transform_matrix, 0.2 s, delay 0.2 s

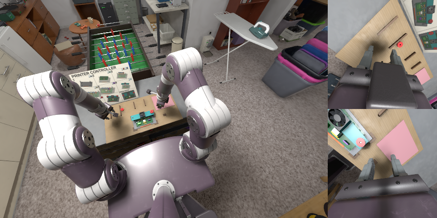R 430 -143 138, 27 3 -96, 85 -48 22, 48. L 476 219 116, 28 2 -96, 62 -76 17, 51. Base. Camera 7 -22 808, 48 -17 -86, -33 -94 0
right matrix: 0.454 0.850 0.268 0.430 0.878 -0.479 0.031 -0.143 0.154 0.221 -0.963 0.138; gripper: 0.048
left matrix: 0.728 0.625 0.282 0.476 0.648 -0.762 0.016 0.219 0.225 0.171 -0.959 0.116; gripper: 0.051
base: 0.000 0.000 0.000

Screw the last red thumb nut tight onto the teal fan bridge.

right matrix: 0.438 0.808 0.394 0.438 0.880 -0.474 -0.007 -0.193 0.181 0.350 -0.919 0.146; gripper: 0.050
left matrix: 0.494 0.850 0.185 0.503 0.864 -0.504 0.006 0.194 0.098 0.157 -0.983 0.106
